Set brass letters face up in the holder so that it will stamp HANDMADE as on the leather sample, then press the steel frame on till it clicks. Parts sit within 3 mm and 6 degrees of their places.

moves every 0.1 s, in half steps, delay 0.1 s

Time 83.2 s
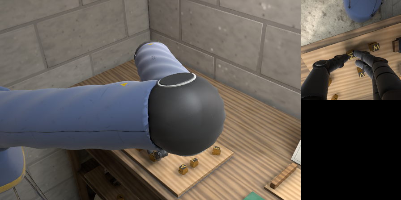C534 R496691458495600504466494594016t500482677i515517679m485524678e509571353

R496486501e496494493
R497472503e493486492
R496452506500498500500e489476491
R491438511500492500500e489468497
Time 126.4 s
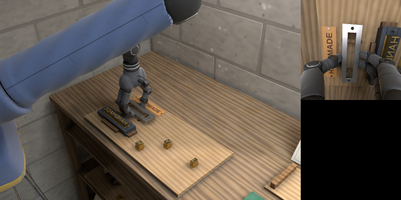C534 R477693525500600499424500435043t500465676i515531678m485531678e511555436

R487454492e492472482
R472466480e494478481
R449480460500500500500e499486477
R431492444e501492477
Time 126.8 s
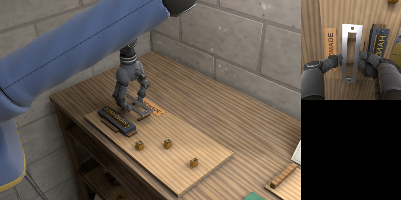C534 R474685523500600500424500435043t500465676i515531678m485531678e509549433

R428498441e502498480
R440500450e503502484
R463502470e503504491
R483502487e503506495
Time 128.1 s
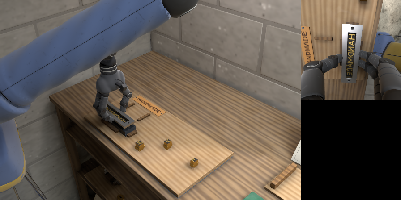C534 R459686509500600500424500435043t500465676i515531678m485531678e510548429

R496502501
R496500499
R498500501
R498502501
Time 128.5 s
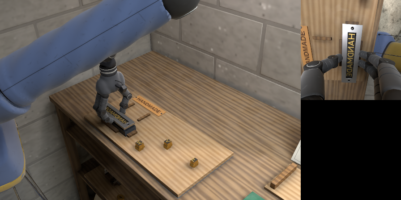C534 R458688509500600500424500435043t500465676i515531678m485531678e510550430

R498504501
R498502501
hold
hold
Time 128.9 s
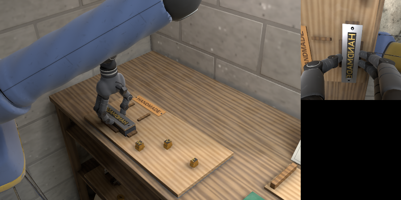C534 R458689509500600500424500435043t500465676i515531678m485531678e511551431

R498500501
R498504501
R496506501
R496506501
R498510501
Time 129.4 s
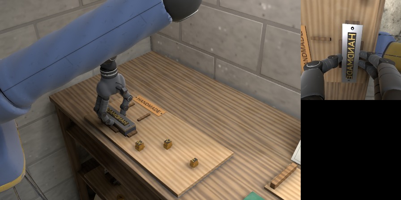C534 R458690509500600500424500435043t500465676i515531678m485531678e511552431

R498510501
hold
R498510501
hold
hold
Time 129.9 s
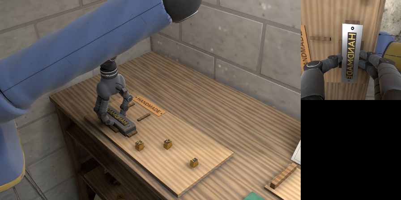C534 R458690509500600500424500435043t500465676i515531678m485531678e511552431

R498502501
R498496501
R498494501e498496494
R498492501e498494494
Re500496494
R498492501
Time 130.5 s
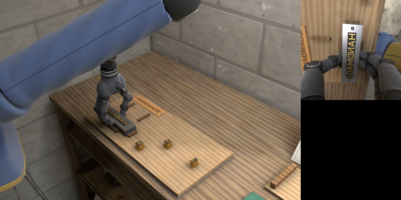C534 R458690509500600499424500435043t500465676i515531678m485531678e511551431

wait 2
R498496501t500515496i500487497m500487497
Rt500499500i500499500m500499500
Rt500499500i500501500m500501500
Rt500498500i500503500m500503500
R498492501t500497500i500503500m500503500
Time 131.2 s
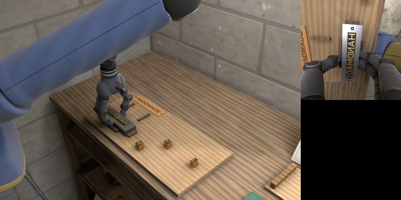C534 R458690509500600500424500435047t500463676i515533678m485533678e511551431

R498484501t500492500i500509500m500509500
R498464501t500487500i500514499m500515499
R496442501t500490501i500512500m500512500
R496426501t500494500e482452470
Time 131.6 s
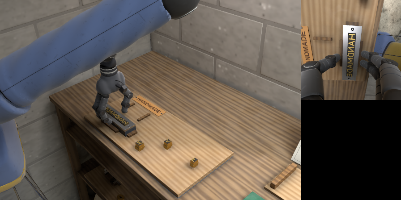C534 R459686509500600500424500435064t500455676i515542678m485542678e510548429

R496420501e477446468
R496424501e479454469
R498438501e485468473
R498460501e492480482
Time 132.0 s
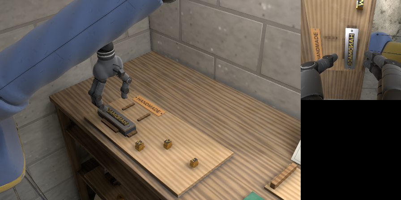C534 R458670509501600500424500435076t500449676i515548678m485548678e505537423

R498480501
hold
hold
hold
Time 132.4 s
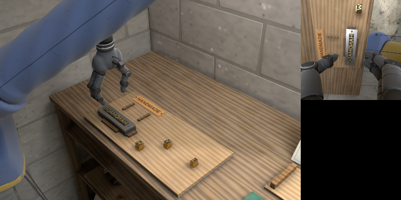C534 R458664509500600500424500435076t500449676i515548678m485548678e503534421

hold
hold
hold
hold
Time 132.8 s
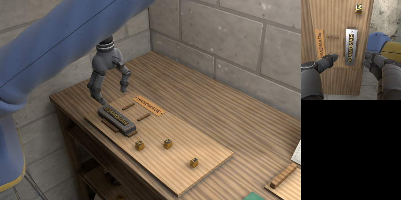C534 R458665509500600500424500435076t500449676i515548678m485548678e503534421

hold
hold
hold
hold
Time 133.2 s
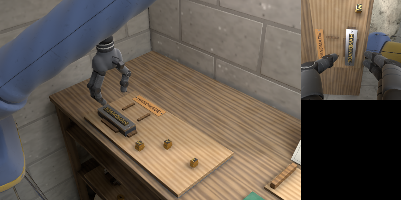C534 R458665509500600500424500435076t500449676i515548678m485548678e503534421

done
